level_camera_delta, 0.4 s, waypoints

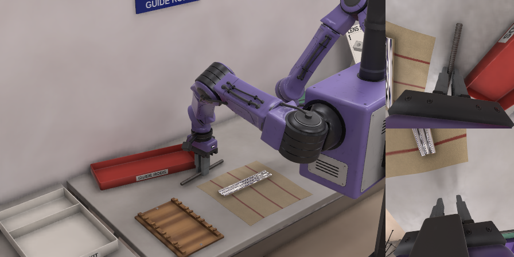R 298 954 1692, 0 100 0, -59 0 81, 32. L 12 1001 1619, 0 100 0, -71 0 70, 14. Base. Camera 1815, -1 46 89, 100 2 0

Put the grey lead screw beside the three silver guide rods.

R500500500 L501497499500500500492 B500500500
